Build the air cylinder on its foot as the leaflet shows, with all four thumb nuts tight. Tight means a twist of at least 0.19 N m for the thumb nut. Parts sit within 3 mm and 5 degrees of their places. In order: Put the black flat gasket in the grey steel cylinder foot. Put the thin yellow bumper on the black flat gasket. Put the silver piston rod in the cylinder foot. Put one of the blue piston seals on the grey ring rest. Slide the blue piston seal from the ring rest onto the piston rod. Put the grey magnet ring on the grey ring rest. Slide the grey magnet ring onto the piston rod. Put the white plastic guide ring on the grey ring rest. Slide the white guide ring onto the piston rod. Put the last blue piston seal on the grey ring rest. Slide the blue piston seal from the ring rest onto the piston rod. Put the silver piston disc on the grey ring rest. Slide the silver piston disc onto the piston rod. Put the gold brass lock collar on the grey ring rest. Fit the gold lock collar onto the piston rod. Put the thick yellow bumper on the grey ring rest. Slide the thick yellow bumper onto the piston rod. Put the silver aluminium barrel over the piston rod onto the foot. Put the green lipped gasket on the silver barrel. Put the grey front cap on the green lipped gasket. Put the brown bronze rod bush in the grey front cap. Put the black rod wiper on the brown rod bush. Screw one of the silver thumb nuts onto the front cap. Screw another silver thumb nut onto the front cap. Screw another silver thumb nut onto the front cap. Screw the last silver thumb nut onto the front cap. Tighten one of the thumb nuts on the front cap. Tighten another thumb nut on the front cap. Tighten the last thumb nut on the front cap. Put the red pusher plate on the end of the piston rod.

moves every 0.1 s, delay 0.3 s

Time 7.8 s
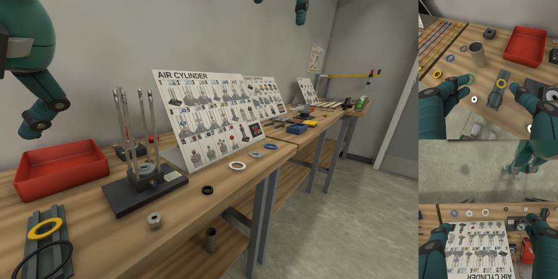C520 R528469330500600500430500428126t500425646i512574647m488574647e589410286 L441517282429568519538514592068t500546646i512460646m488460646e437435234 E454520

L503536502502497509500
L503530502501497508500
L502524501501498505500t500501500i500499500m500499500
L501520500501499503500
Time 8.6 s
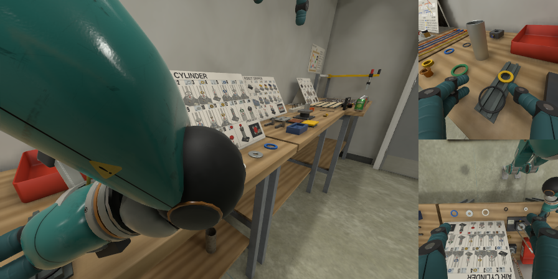C520 R528469330500600500430500428126t500425646i512574647m488574647e589410286 L442546283413546514524516596066t500542645i512459647m488459647e454462247 E454520

hold
hold
hold
L500501500
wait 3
L500505501
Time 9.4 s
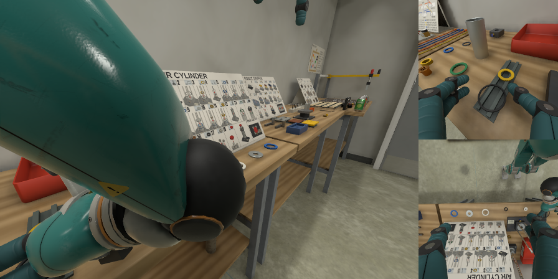C519 R528469330500600500430500428126t500425646i512574647m488574647e589410286 L442546283413546514524516596066t500542645i512459647m488459647e453462247 E454520

L500509503
L500509503
L500508502
L501508502
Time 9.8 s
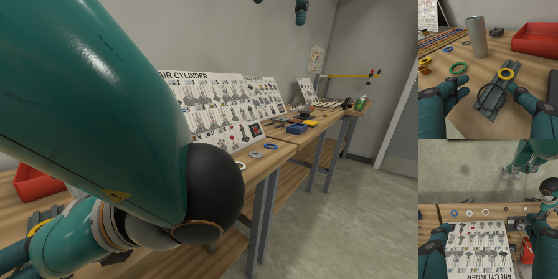C519 R528469330500600500430500428126t500425646i512574647m488574647e589410286 L442548283413546514524516596066t500542645i512459647m488459647e454464247 E454520

L501507502500500499500
L500506501
L500505500
L500503500
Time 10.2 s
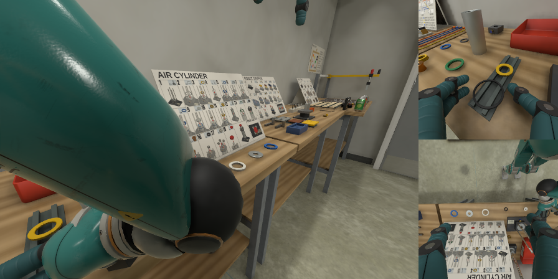C519 R528469330500600500430500428126t500425646i512574647m488574647e589410286 L443551284413547514524516596066t500542645i512459647m488459647e455467247 E454520

hold
hold
Lt500494500m500505500
hold
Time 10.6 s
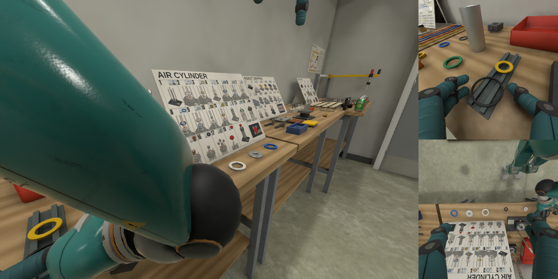C520 R528469330500600500430500428126t500425646i512574647m488574647e589410286 L443553284413547514524516596066t500542645i512459647m488459647e455468247 E454520

Lt500494500
Lt500496500m500504500
Lt500497500m500504500
hold
Lt500497500m500504500
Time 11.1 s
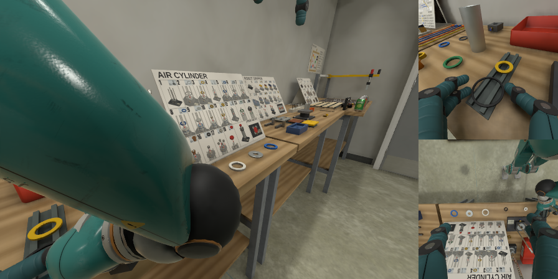C520 R528469330500600500430500428126t500425646i512574647m488574647e589410286 L443553284413547514524516596056t500535645i512459647m488465647e455468247 E454520

Lt500496500
Lt500495500
Lt500495500
hold
Lt500496499
hold
L500496500
L500492500
L500488501
L501486501
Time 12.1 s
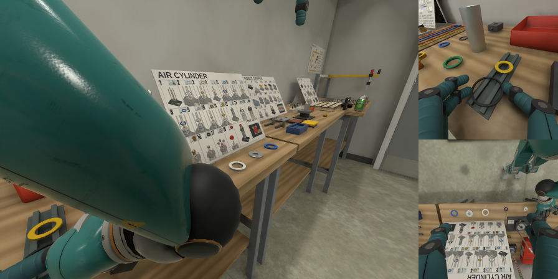C520 R528469330500600500430500428126t500425646i512574647m488574647e589410286 L443553284413547514524516596054t500533646i512459647m488464647e455467247 E454520

L502485501500501500500
L503484501500502500500
L505482502500503500500
L506480503500503500500
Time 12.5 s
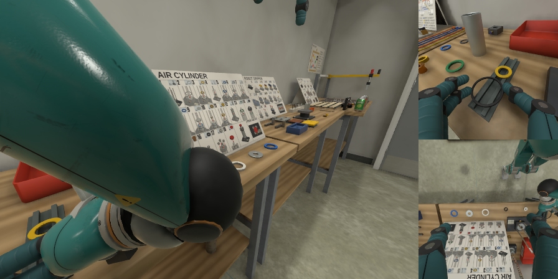C520 R528469330500600500430500428126t500425646i512574647m488574647e589410286 L443547284413547515525516596054t500533646i512459647m488464647e454462247 E454520

L506479503500503501500
L506477504500504501500e504479497
L507475505500505500500
L509473506500506500500
